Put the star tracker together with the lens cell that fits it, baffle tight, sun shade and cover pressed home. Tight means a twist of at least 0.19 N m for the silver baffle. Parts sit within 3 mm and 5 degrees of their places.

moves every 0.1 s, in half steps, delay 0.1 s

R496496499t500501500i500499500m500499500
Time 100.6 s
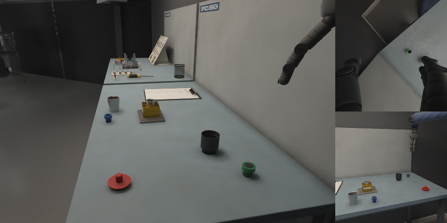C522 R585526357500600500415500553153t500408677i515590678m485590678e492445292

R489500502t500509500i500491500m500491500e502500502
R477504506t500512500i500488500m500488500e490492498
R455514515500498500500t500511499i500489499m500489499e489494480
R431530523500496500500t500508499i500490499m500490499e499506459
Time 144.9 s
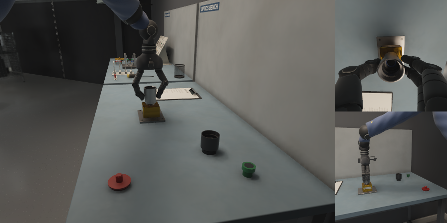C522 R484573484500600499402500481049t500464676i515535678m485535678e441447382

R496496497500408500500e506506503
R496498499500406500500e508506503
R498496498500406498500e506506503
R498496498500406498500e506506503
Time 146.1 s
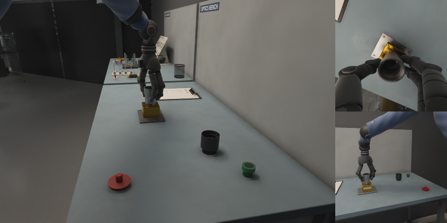C522 R483573483500600500569500428049t500464676i515535678m485535678e440446382

R498496498500416498500e514512500
R496496497500428500500e531524495
R496496497500450500500e533526495
R498498498500478500500
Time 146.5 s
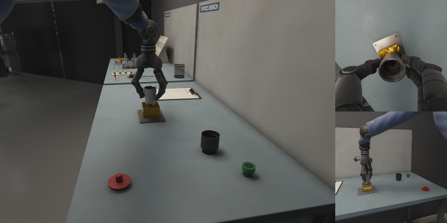C522 R483573483500600500598500481049t500464676i515535678m485535678e444449380

hold
hold
hold
hold
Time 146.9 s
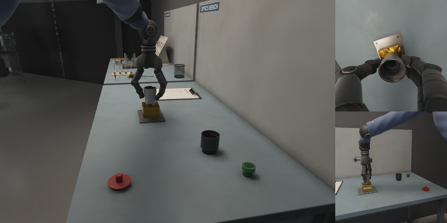C522 R483573483500600500599500483049t500464676i515535678m485535678e445449380

R498496500500504500500t500505500i500495500m500496500e515514505
R498496500500508500500e522520500
R498498498500512500500i500495500m500496500e524522500
R496496497500512500500t500499500i500495500m500496500e524522500
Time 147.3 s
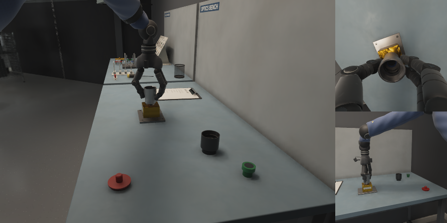C522 R483573483500600500598500479042t500467676i515531678m485531678e447451379

R496496497500512500500t500499500i500499500m500496500e524522500
R496496497500518500500t500501500m500501500e524524500
R496496497500534500500t500506499i500496499m500497499
R496496499500552500500t500512497i500492498m500493498
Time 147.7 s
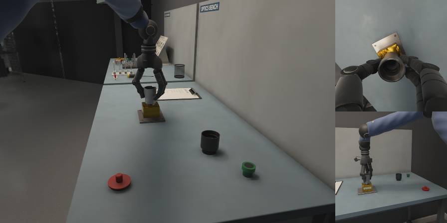C522 R483573483500600500594500466041t500467677i515530678m485530678e451455377

R496498499500574500500t500514496i500488497m500490498
R496498499500590500500m500491498e534534502
R498496500500598500500i500487497m500491498
R498496500500598500500t500513496
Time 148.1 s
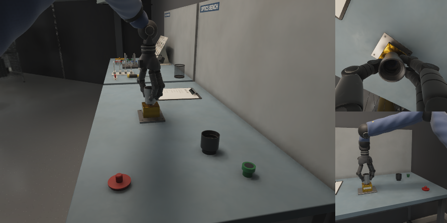C522 R483573483500600500559500419037t500469676i515530678m485528677e456460376

R496496499500600500500i500488497
R496496499500600500500
R498496498500600500500e530536501
R496496497502598500500
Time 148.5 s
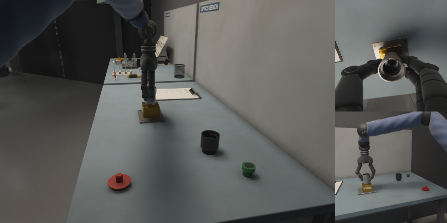C522 R483573484501600500478500402037t500469676i515529678m485528677e463467376

R496496497502588500500e510512504
R496496497500570500500e494496509
R496496499500560500500
R496496497500554500500e501502506
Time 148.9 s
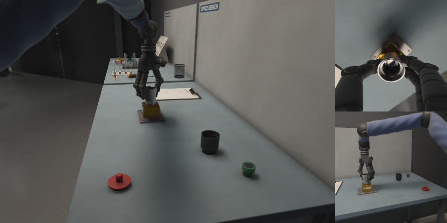C522 R484573484500600500432500427037t500469676i515528678m485527677e464468375

R496496497500552500500
R496496497500552500500e501504504
R496496497502552500500e493492505
R496496497500552500500
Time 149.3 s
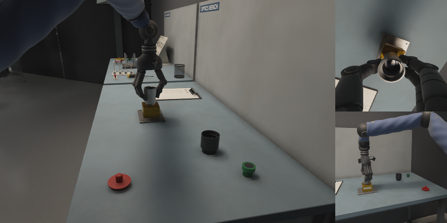C522 R484574484500600500406500465037t500468676i515528678m485527677e463467375

R496496497500552500500
R496496497502550500500
R496496497502552500500e501504504
R496496497500552500500e488490510
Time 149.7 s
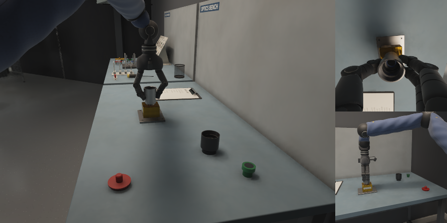C522 R484574484500600500400500499037t500468676i515528678m485527677e464469375

R496496497500552500500
R496496497500552500500
R496496497500552500500
R496496497500552500500e497496506
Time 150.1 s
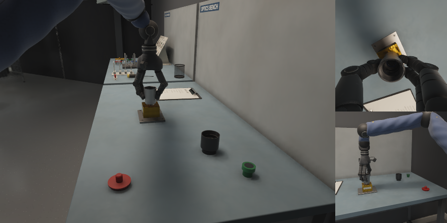C522 R484574484500600500408500538037t500468676i515528678m485527677e464468375

R496496497500552500500e491490507
R496496497500552500500
R496496497502550500500
R496496497502552500500e508508503
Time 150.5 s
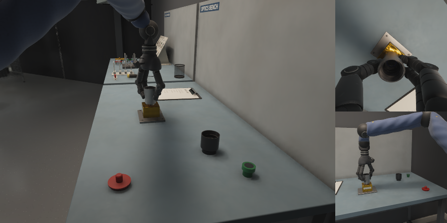C522 R484574484500600500430500572037t500469676i515528678m485527677e463468376

R496496497500552500500e492492509
R494496499500552500500
R494496499500552500500
R496496497500552500500
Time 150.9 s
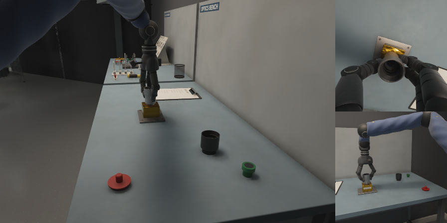C522 R484574483500600500469500595037t500469676i515528678m485527677e464468375

R496496497500552500500e499500506
R496496499500550500500e489488506
R494496499500552500500
R496496499500552500500
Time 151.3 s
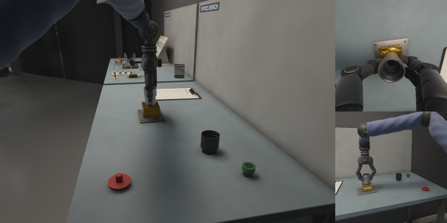C522 R484574483500600500503500600037t500469676i515528678m485527678e463467375

R496496497502552500500e512514502
R496496497502552500500e497496504
R496496499500552500500e493492507
R494496499500552500500t500510498i500493498m500496499
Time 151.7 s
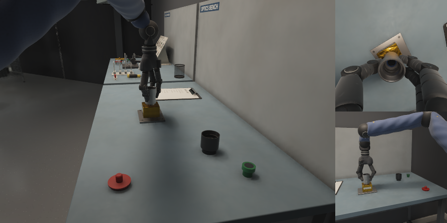C522 R484574483500600500542500591037t500469676i515528678m485527678e463467375

R496496499500552500500i500492498m500495499
R496496499500552500500t500512497i500491497m500494498
R496496499500552500500t500513496i500490497m500492498
R496496497500554500500t500514496i500489497m500491498
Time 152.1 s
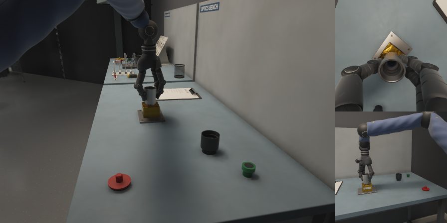C522 R483574483500600500574500567038t500469676i515529678m485529678e464469375

R498496498500486500500i500490497
Rm500488497
hold
hold
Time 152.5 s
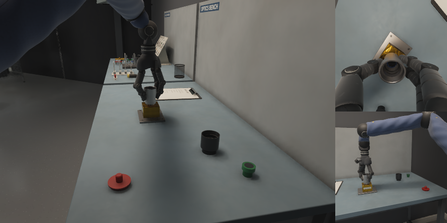C522 R483574483500600500573500568038t500469676i515528678m485530678e465469375

hold
R501496496500508500500t500515495i500490497
R501496496500516500500i500489497m500488497
R501496496500512500500t500516495
hold
